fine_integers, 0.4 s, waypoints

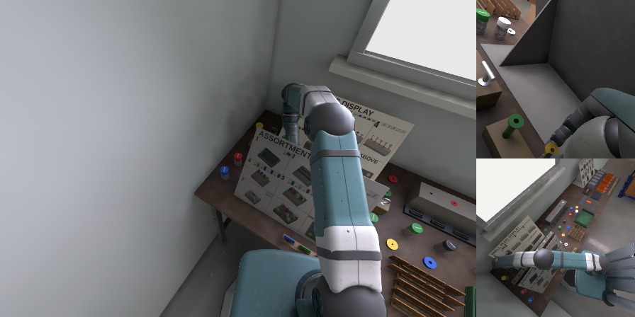R 570 86 87, 0 -13 -99, -100 -4 1, 0, tips 15 36 124, 16 55 126, 7 45 64. Base. Camera 11 189 789, 56 12 -82, 21 -98 0
56996,8619,8706,21995,-21067,1349,0,1504,3629,12442,1612,5498,12569,660,4455,6442,0,0,0

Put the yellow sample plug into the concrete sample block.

57031,8651,18304,22003,-21035,1381,33,1586,4336,12255,1712,4812,12353,659,4450,6421,23,-1,6
